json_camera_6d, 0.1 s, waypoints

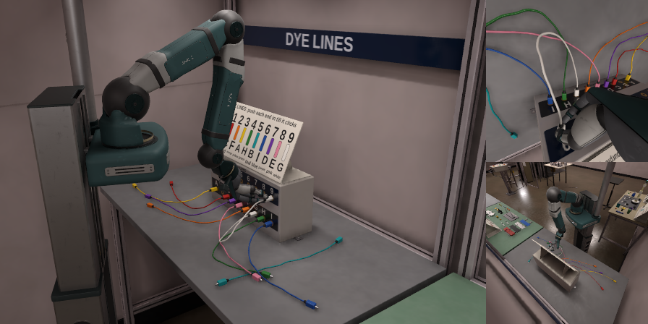R 63 115 1425, 93 33 15, -30 48 83, 6, tips 16 32 123, 16 62 125, 6 45 63. Base. Camera 737, -1 -94 -34
{"arm": {"position": [0.063, 0.115, 1.425], "rotation": [-0.199, 0.816, -0.542, -0.297, 0.477, 0.827], "gripper": 0.006, "thumb": [0.016, 0.032, 0.123], "index": [0.016, 0.062, 0.125], "middle": [0.006, 0.045, 0.063]}, "base": [0.000, 0.000, 0.000]}

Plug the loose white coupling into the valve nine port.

{"arm": {"position": [0.053, 0.116, 1.420], "rotation": [-0.209, 0.812, -0.545, -0.299, 0.478, 0.826], "gripper": 0.006, "thumb": [0.016, 0.032, 0.123], "index": [0.016, 0.062, 0.125], "middle": [0.006, 0.045, 0.063]}, "base": [0.000, 0.000, 0.001]}
